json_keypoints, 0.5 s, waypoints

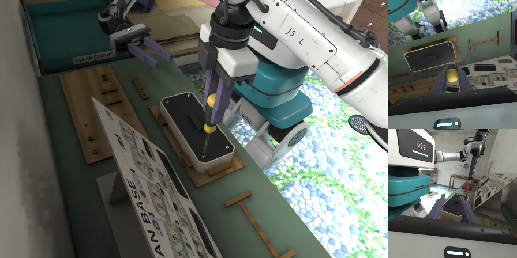R 352 -124 145, -25 97 -7, 97 25 0, 44. L 395 183 211, 1 -1 -100, 20 98 0, 29. Base. Camera 672 467 583, -42 -52 -74, -83 55 9
{"right": {"points": [382.3, -239.4, 153.1, 321.1, -131.7, 144.7, 383.3, -115.5, 144.7]}, "left": {"points": [393.8, 183.3, 330.5, 399.6, 206.4, 210.4, 389.9, 158.6, 210.6]}, "base": [0.0, 0.0, 0.000]}

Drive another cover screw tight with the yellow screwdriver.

{"right": {"points": [382.7, -239.2, 152.9, 321.7, -131.4, 144.5, 383.5, -115.3, 144.5]}, "left": {"points": [393.9, 182.6, 332.0, 398.7, 191.6, 212.0, 390.6, 172.9, 212.0]}, "base": [0.0, 0.1, 0.000]}
